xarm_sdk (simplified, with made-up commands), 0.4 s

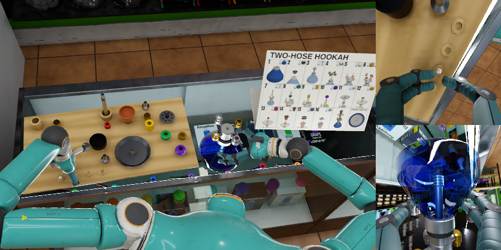R 408 32 86, 9 90 -42, -100 9 -2, 91, tips 0 -52 146, 12 63 147, -12 49 147. L 192 503 31, 1 0 -100, -72 -70 0, 12, tips 0 15 130, 12 -14 130, -12 -14 131. Base. Camera -257 95 1190, 54 6 -84, 22 -97 7
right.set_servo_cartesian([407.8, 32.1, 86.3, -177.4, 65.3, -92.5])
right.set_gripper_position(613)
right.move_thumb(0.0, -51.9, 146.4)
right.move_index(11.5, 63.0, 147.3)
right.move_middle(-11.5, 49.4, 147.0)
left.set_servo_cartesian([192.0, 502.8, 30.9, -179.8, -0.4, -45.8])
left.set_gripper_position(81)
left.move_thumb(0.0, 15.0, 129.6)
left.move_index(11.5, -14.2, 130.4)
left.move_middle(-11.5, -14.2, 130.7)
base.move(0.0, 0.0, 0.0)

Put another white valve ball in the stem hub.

right.set_servo_cartesian([407.3, 32.8, 78.1, -178.2, 64.7, -92.9])
right.set_gripper_position(515)
right.move_thumb(0.0, -33.8, 145.9)
right.move_index(11.5, 50.0, 149.4)
right.move_middle(-11.5, 34.8, 146.7)
left.set_servo_cartesian([193.4, 500.8, 11.1, -179.9, 0.1, -45.8])
left.move_thumb(0.0, 15.3, 129.7)
left.move_index(11.5, -13.9, 130.3)
left.move_middle(-11.5, -13.7, 130.7)
base.move(-0.2, 0.0, 0.0)
